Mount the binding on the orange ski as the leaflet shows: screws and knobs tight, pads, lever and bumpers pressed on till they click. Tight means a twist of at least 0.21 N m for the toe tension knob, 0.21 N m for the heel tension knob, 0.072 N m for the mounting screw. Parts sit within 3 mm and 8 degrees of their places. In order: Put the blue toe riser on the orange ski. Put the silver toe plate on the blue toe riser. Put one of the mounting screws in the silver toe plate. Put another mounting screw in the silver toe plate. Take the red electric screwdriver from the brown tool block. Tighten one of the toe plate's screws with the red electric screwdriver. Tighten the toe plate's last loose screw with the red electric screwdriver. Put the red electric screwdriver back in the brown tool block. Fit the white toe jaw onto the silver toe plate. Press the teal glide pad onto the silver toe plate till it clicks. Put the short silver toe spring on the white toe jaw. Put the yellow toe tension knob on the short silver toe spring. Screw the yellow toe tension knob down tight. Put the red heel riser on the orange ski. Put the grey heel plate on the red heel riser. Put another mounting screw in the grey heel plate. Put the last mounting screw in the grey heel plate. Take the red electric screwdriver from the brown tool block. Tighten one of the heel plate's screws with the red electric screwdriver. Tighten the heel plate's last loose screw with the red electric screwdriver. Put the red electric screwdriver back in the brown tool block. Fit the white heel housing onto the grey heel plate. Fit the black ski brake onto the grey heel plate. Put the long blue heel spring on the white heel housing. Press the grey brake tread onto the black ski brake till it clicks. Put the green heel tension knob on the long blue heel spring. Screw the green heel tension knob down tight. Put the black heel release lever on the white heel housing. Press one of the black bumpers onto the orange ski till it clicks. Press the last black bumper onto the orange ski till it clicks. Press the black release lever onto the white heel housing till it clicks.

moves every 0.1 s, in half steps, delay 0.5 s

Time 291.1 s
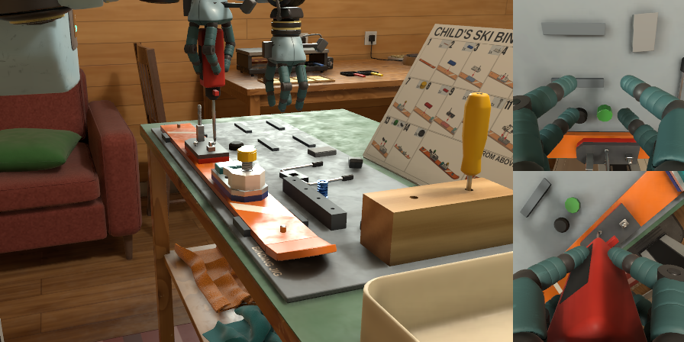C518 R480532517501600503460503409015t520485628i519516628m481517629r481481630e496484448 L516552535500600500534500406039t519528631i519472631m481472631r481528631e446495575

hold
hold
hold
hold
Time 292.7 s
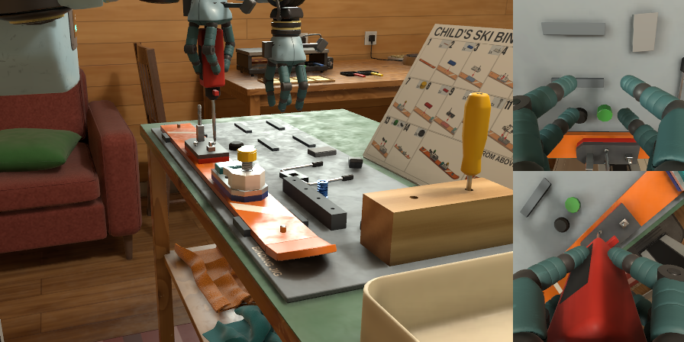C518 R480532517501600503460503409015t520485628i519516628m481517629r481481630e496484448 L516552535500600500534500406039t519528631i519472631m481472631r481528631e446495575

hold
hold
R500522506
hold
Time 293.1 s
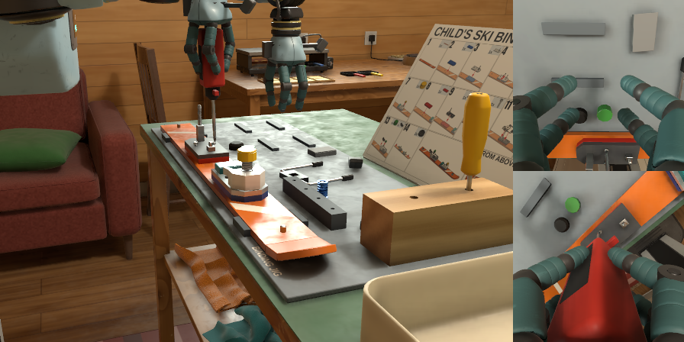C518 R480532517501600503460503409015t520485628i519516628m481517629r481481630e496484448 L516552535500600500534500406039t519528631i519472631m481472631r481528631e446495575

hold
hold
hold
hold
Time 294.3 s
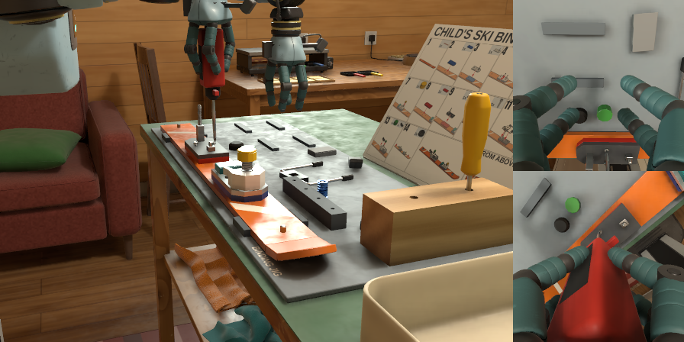C518 R480532517501600503460503409015t520485628i519516628m481517629r481481630e496484448 L516552535500600500534500406039t519528631i519472631m481472631r481528631e446495575

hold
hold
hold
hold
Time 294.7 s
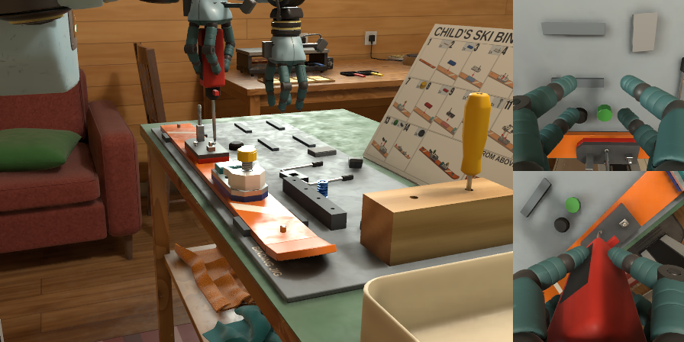C518 R480532517501600503460503409015t520485628i519516628m481517629r481481630e496484448 L516552535500600500534500406039t519528631i519472631m481472631r481528631e446495575

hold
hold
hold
R501524504
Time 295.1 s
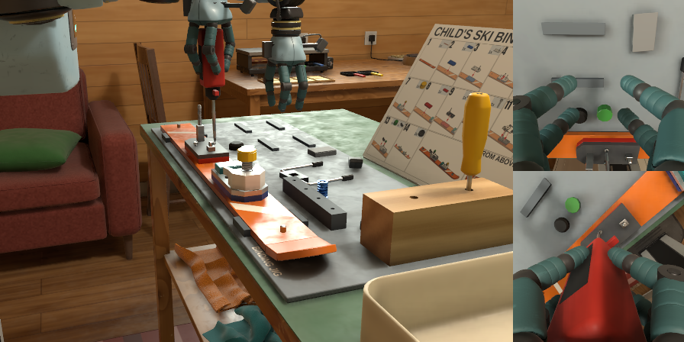C518 R480532517501600503460503409015t520485628i519516628m481517629r481481630e496484448 L516552535500600500534500406039t519528631i519472631m481472631r481528631e446495575

hold
R501526504
hold
hold
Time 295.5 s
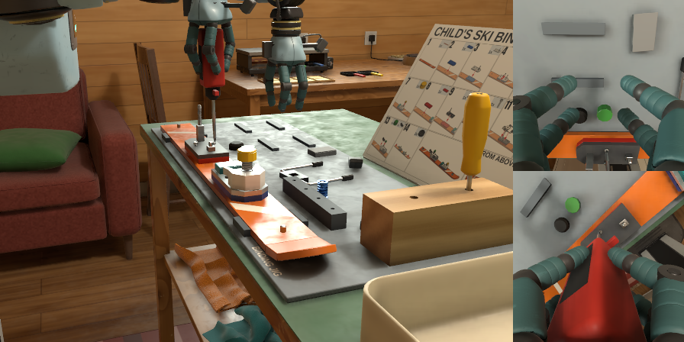C518 R480532517501600503460503409015t520485628i519516628m481517629r481481630e496484448 L516552535500600500534500406039t519528631i519472631m481472631r481528631e446495575

hold
hold
hold
hold
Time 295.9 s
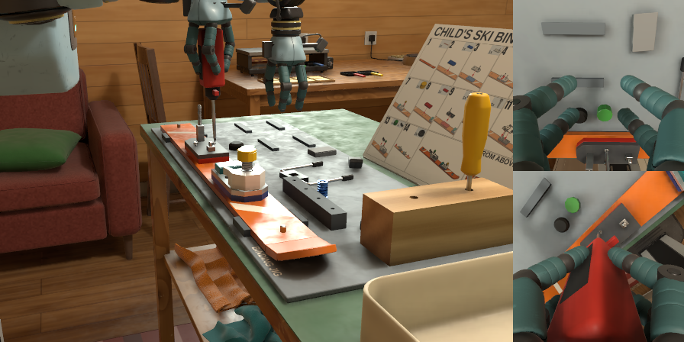C518 R480532517501600503460503409015t520485628i519516628m481517629r481481630e496484448 L516552535500600500534500406039t519528631i519472631m481472631r481528631e446495575

hold
hold
hold
hold
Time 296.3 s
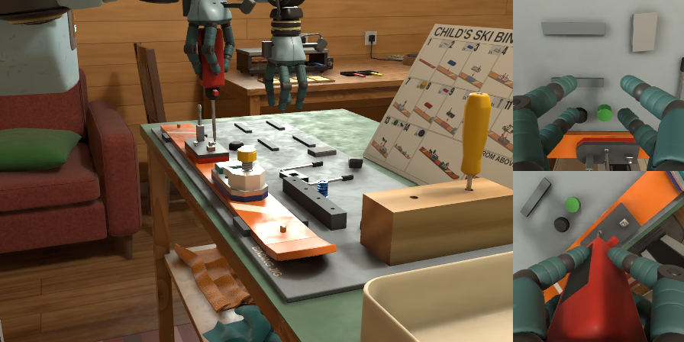C518 R480532517501600503460503409015t520485628i519516628m481517629r481481630e496484448 L516552535500600500534500406039t519528631i519472631m481472631r481528631e446495575

hold
R502520507498496501500
R502514507498490501500
R502508507498486501500
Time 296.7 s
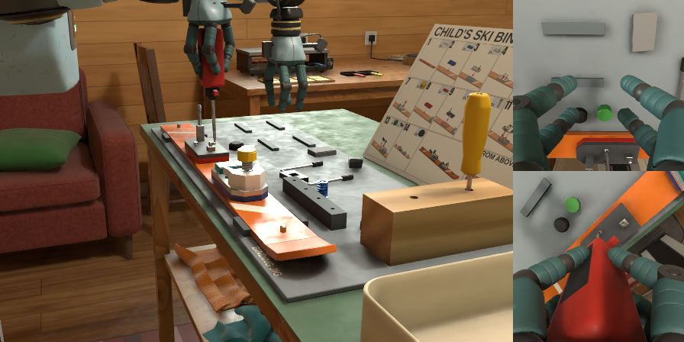C518 R480532517501600503460503409015t520485628i519516628m481517629r481481630e496484448 L516552535500600500534500406039t519528631i519472631m481472631r481528631e446495575

R502504507500486500500
R501504504500490500500
R499502504
R499496504500502500500
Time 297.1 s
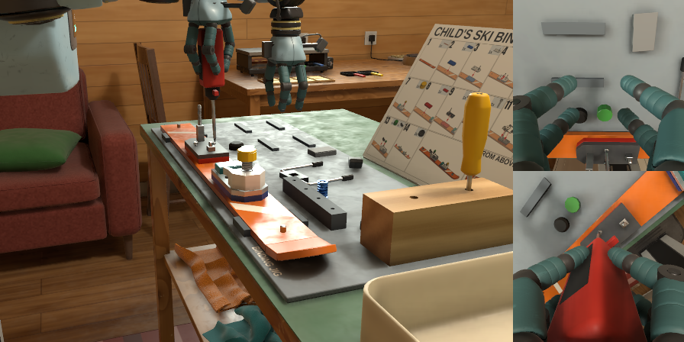C518 R480532517501600503460503408015t520485628i519516628m481517629r481481630e496484448 L516552535500600500534500406039t519528631i519472631m481472631r481528631e446495575

R499488504500508500500
R499480504500512500500
R499474504500514500500
hold
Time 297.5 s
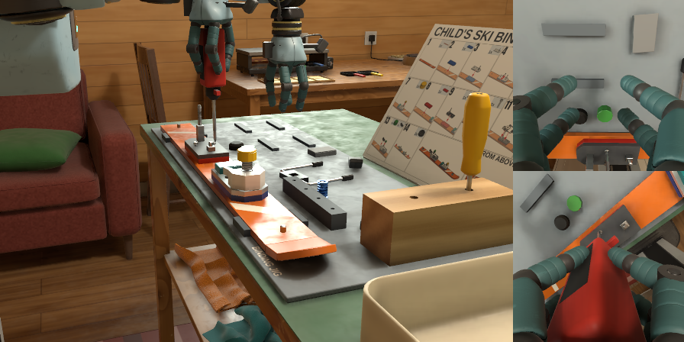C518 R480532517500600502467502406015t520485628i519516628m481517629r481481630e496484448 L516553535500600500534500406039t519528631i519472631m481472631r481528631e446495575

hold
R498496506
R498498506
hold
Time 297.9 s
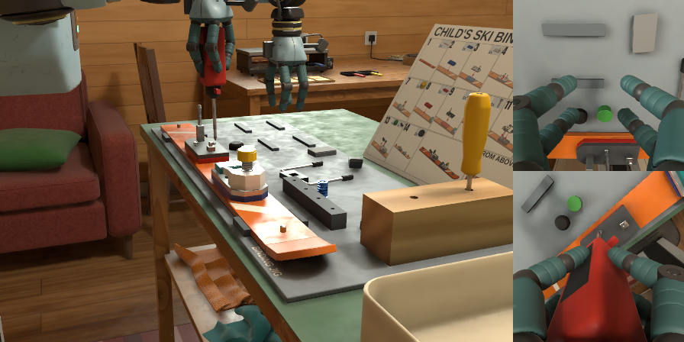C518 R480531517500600503464502407015t520485628i519516629m481517629r481481630e496484448 L516552535500600500534500406039t519528631i519472631m481472631r481528631e445495575

hold
R496502505501500498500
R496506507
R496510507
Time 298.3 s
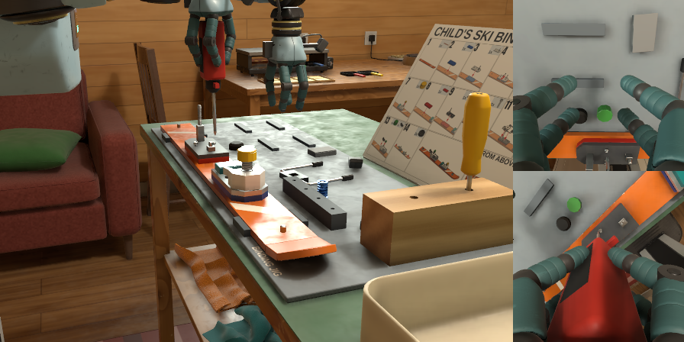C518 R480528517500600502460502408015t520485628i519516629m481517629r481481630e496482448 L516552535500600500534500406039t519528631i519472631m481472631r481528631e445495575

R498512506
R498512506
R499512504
R499512504
R499514504
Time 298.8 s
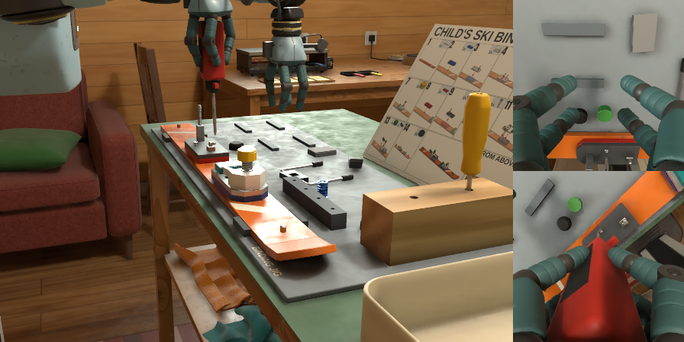C518 R480529517501600503460503408015t520485628i519516629m481517629r481481630e496482448 L516552535500600500534500406039t519528631i519472631m481472631r481528631e445495575

R498514506
R498514506
hold
R499512504
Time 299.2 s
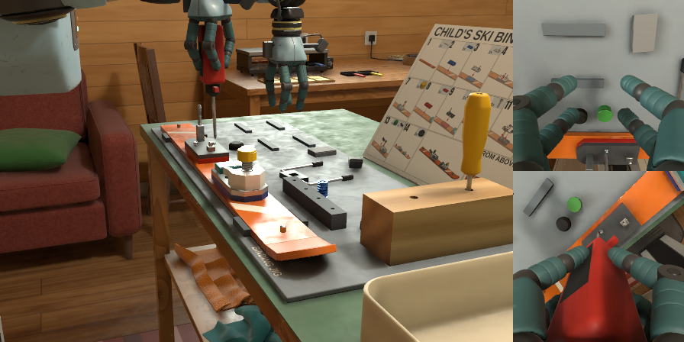C518 R480531517501600503460503408015t520485628i519516629m481517629r481481630e496483448 L516552535500600500534500406039t519528631i519472631m481472631r481528631e445495575

R501512504500502500500
hold
hold
R500512506500500500500
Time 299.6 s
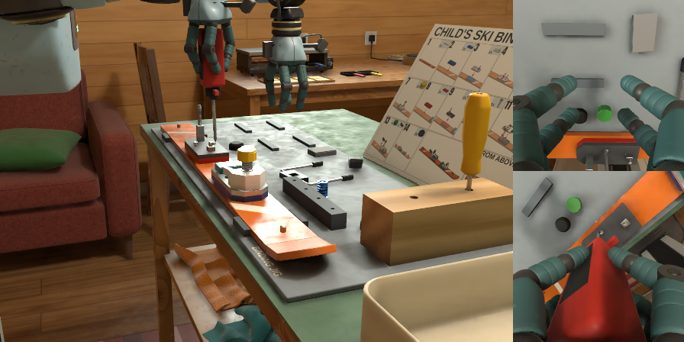C518 R480532517501600503460503408015t520485628i519516628m481517629r481481630e496484448 L516552535500600500534500406039t519528631i519472631m481472631r481528631e445495575

hold
hold
hold
hold
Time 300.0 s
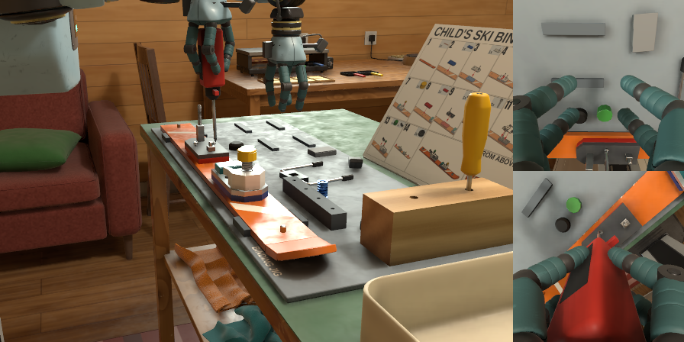C518 R480532517502600503459504409015t520485628i519516628m481517629r481481630e496484448 L516552535500600500534500406039t519528631i519472631m481472631r481528631e446495575

hold
hold
hold
hold
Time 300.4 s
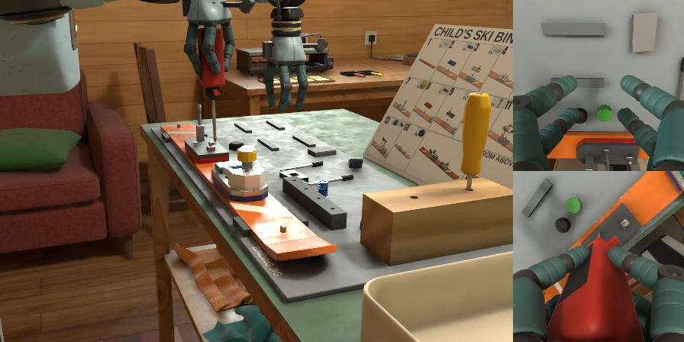C518 R480532517502600503459503409015t520485628i519516628m481517629r481481630e496484448 L516552535500600500534500406039t519528631i519472631m481472631r481528631e446495575

hold
hold
hold
R500514506
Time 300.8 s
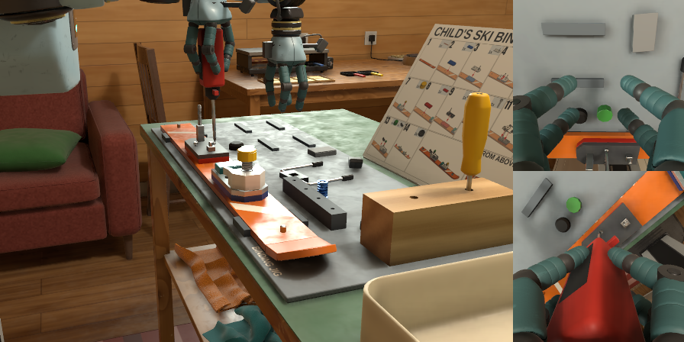C518 R480532517502600503459503409015t520485628i519516628m481517629r481481630e496484448 L516552535500600500534500406039t519528631i519472631m481472631r481528631e446495575

hold
hold
hold
hold
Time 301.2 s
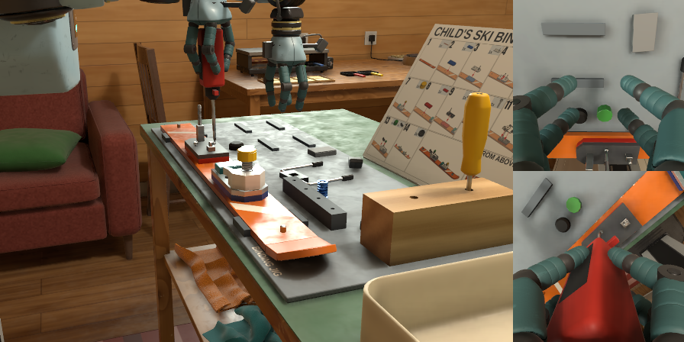C518 R480532517502600503459503409015t520485628i519516628m481517629r481481630e496484448 L516552535500600500534500406039t519528631i519472631m481472631r481528631e446495575

R501514504
hold
hold
hold
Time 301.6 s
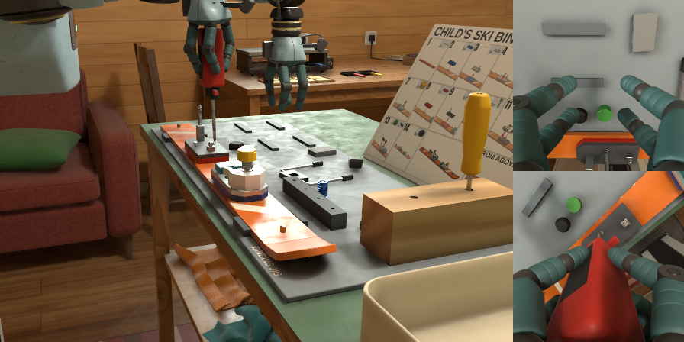C518 R480532517502600503459503409015t520485628i519516628m481517629r481481630e496484448 L516552535500600500534500406039t519528631i519472631m481472631r481528631e446495575

hold
hold
hold
hold
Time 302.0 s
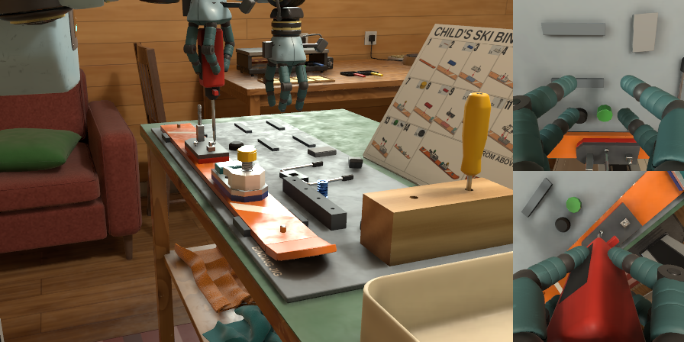C518 R480532517502600503459504409015t520485628i519516628m481517629r481481630e496484448 L516552535500600500534500406039t519528631i519472631m481472631r481528631e446495575

R500516506
hold
hold
hold
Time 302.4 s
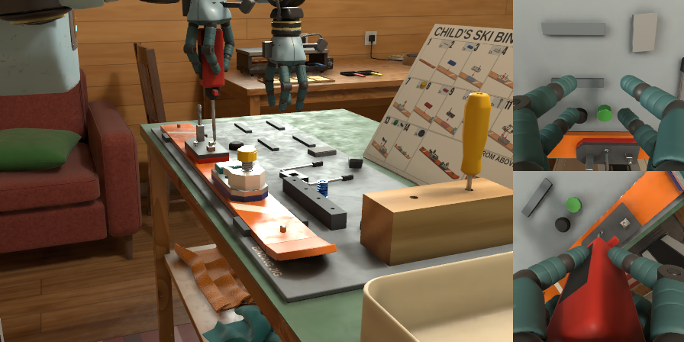C518 R480532517502600503459504409015t520485628i519516628m481517629r481481630e496484448 L516552535500600500534500406039t519528631i519472631m481472631r481528631e446495575

hold
hold
hold
hold
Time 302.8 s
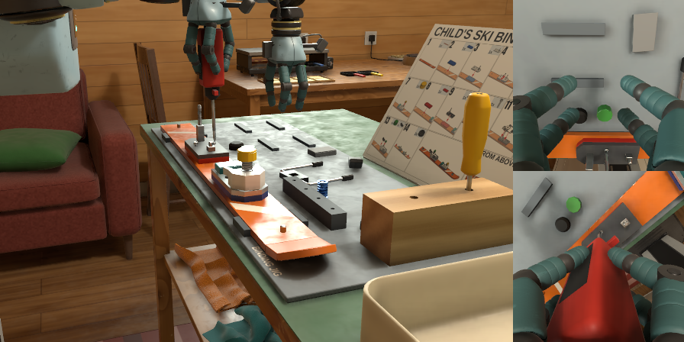C518 R480532517502600503459504409015t520485628i519516628m481517629r481481630e496484448 L516552535500600500534500406039t519528631i519472631m481472631r481528631e446495575

hold
hold
hold
hold
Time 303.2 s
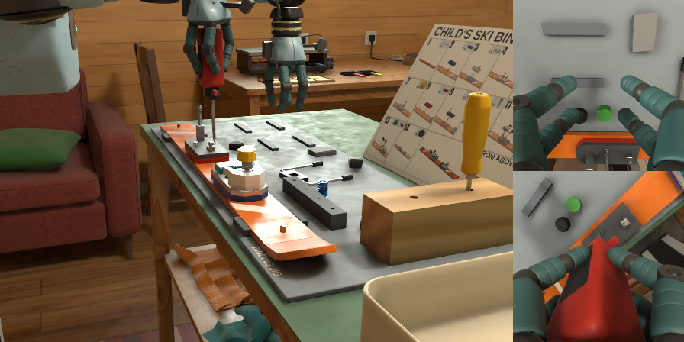C518 R480532517502600503459504409015t520485628i519516628m481517629r481481630e496484448 L516552535500600500534500406039t519528631i519472631m481472631r481528631e446495575

hold
hold
R503518505
hold
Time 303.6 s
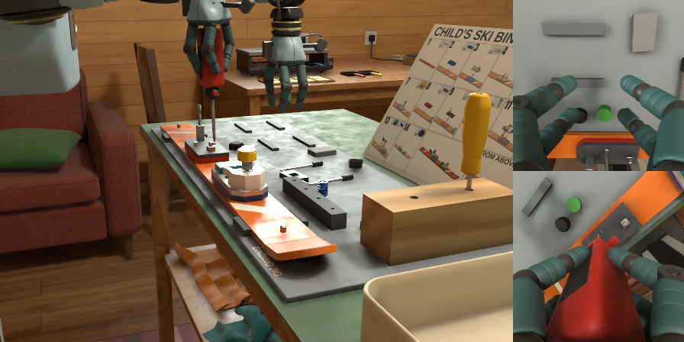C518 R480532517502600503459504409015t520485628i519516628m481517629r481481630e496484448 L516552535500600500534500406039t519528631i519472631m481472631r481528631e446495575

hold
hold
hold
hold
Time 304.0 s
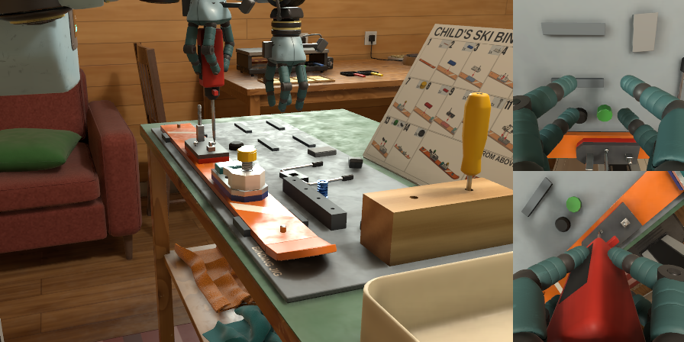C518 R480532517502600503459504409015t520485628i519516628m481517629r481481630e496484448 L516552535500600500534500406039t519528631i519472631m481472631r481528631e446495575

hold
hold
hold
hold
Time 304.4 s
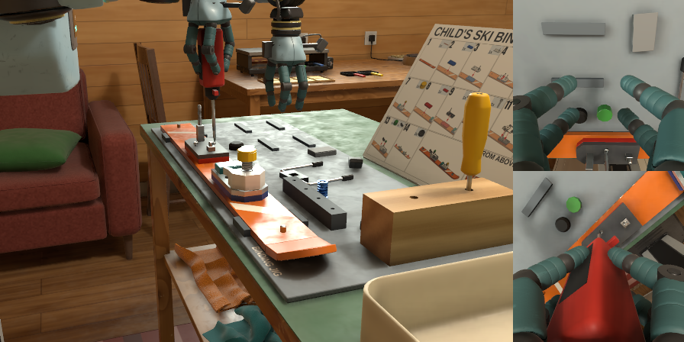C518 R480532517502600503459504409015t520485628i519516628m481517629r481481630e496484448 L516552535500600500534500406039t519528631i519472631m481472631r481528631e446495575

R500518506
R500520506
hold
hold
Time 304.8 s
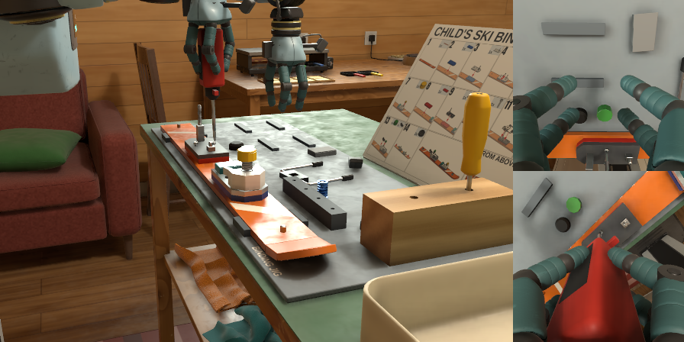C518 R480532517502600503459504409015t520485628i519516628m481517629r481481630e496484448 L516552535500600500534500406039t519528631i519472631m481472631r481528631e446495575

hold
hold
hold
hold
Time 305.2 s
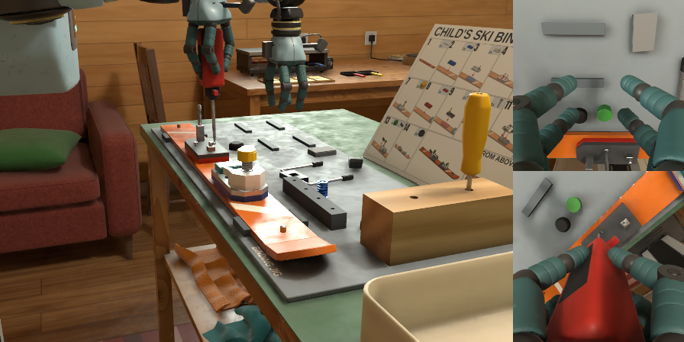C518 R480532517502600503459504409015t520485628i519516628m481517629r481481630e496484448 L516552535500600500534500406039t519528631i519472631m481472631r481528631e446495575

hold
hold
hold
hold
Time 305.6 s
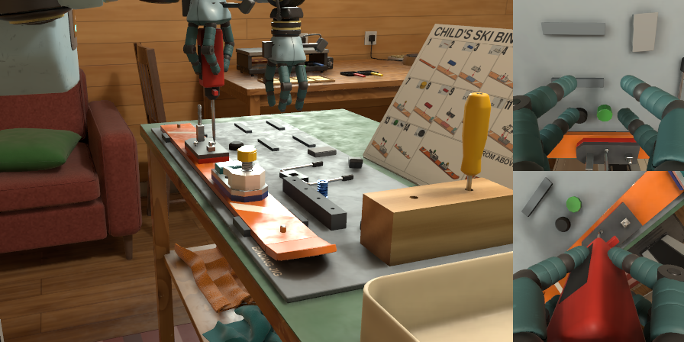C518 R480532517502600503459504409015t520485628i519516628m481517629r481481630e496484448 L516552535500600500534500406039t519528631i519472631m481472631r481528631e446495575

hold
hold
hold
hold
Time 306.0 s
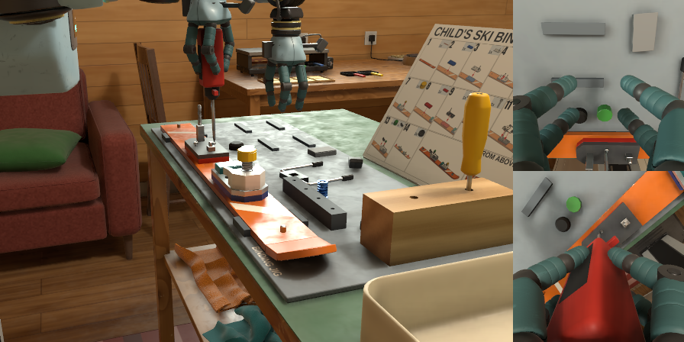C518 R480532517502600503459504409015t520485628i519516628m481517629r481481630e496484448 L516552535500600500534500406039t519528631i519472631m481472631r481528631e446495575

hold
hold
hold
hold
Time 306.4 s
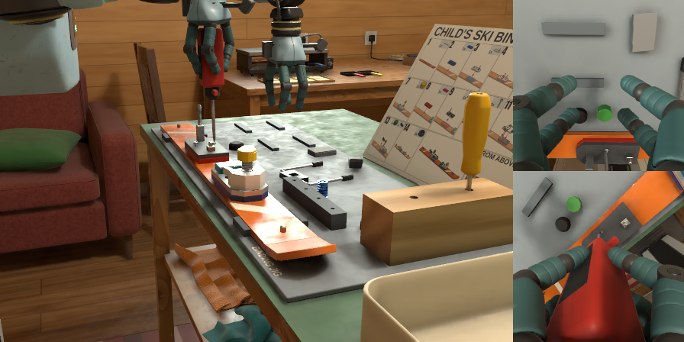C518 R480532517502600503459504409015t520485628i519516628m481517629r481481630e496484448 L516552535500600500534500406039t519528631i519472631m481472631r481528631e446495575

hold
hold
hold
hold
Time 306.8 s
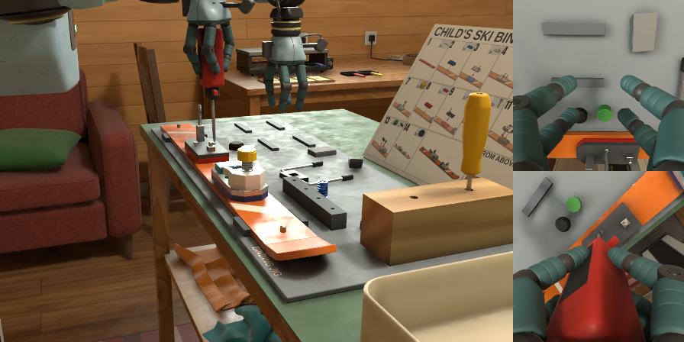C518 R480532517502600503459504409015t520485628i519516628m481517629r481481630e496484448 L516552535500600500534500406039t519528631i519472631m481472631r481528631e446495575

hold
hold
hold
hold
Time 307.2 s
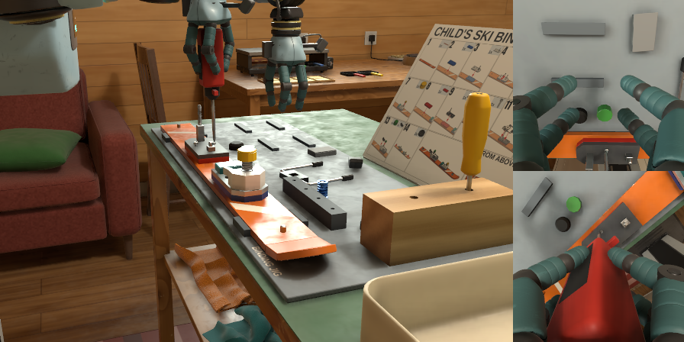C518 R480532517502600503459504409015t520485628i519516628m481517629r481481630e496484448 L516552535500600500534500406039t519528631i519472631m481472631r481528631e446495575

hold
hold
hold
R503522505
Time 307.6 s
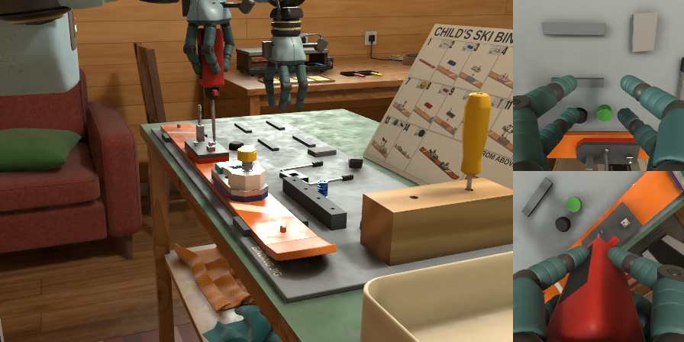C518 R480532517502600503459504409015t520485628i519516628m481517629r481481630e496484448 L516552535500600500534500406039t519528631i519472631m481472631r481528631e446495575

hold
hold
hold
hold
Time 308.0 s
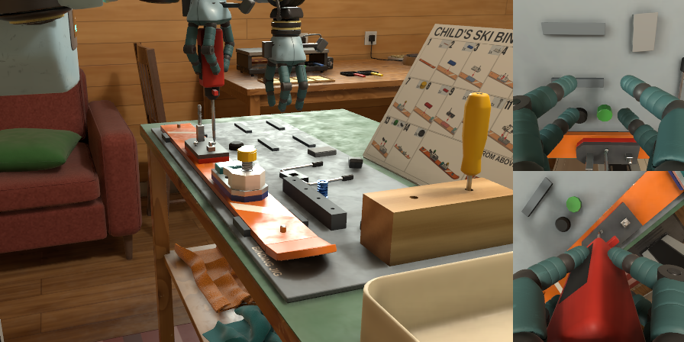C518 R480532517502600503459504409015t520485628i519516628m481517629r481481630e496484448 L516552535500600500534500406039t519528631i519472631m481472631r481528631e446495575

hold
hold
R500524506
hold
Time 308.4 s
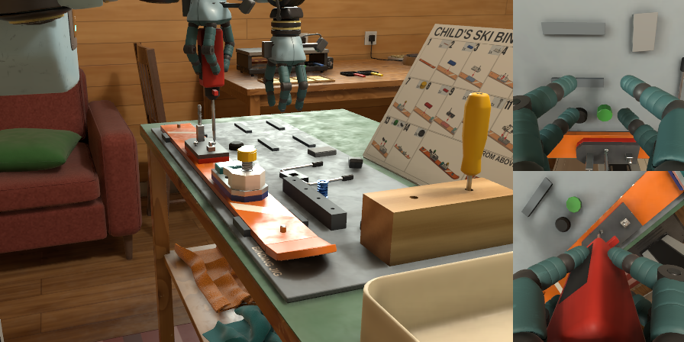C518 R480532517502600504459504409015t520485628i519516628m481517629r481481630e496484448 L516552535500600500534500406039t519528631i519472631m481472631r481528631e446495575

hold
hold
hold
hold
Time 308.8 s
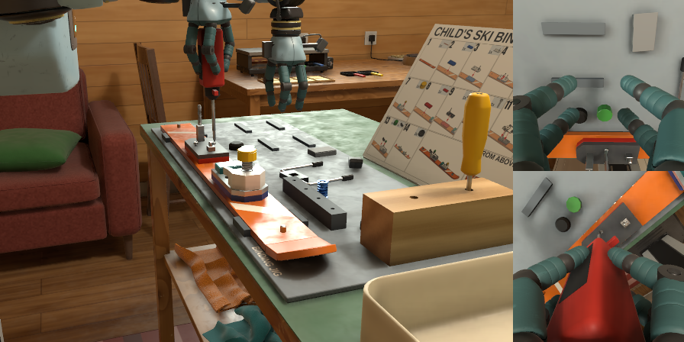C518 R480532517502600504459504409015t520485628i519516628m481517629r481481630e496484448 L516552535500600500534500406039t519528631i519472631m481472631r481528631e446495575

hold
hold
hold
hold
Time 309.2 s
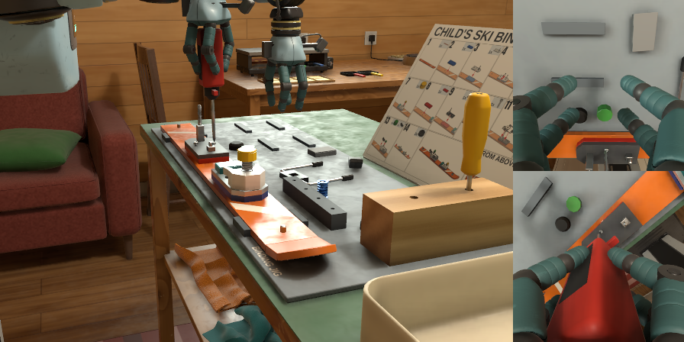C518 R479532517502600504459504409015t520485628i519516628m481517629r481481630e496484448 L516552535500600500534500406039t519528631i519472631m481472631r481528631e446495575

hold
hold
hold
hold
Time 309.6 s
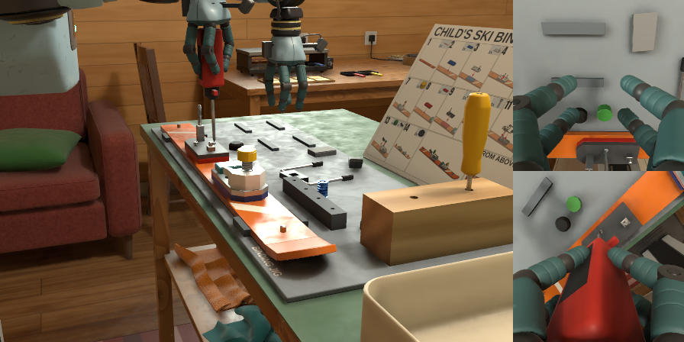C518 R479532517502600504459504409015t520485628i519516628m481517629r481481630e496484448 L516552535500600500534500406039t519528631i519472631m481472631r481528631e446495575

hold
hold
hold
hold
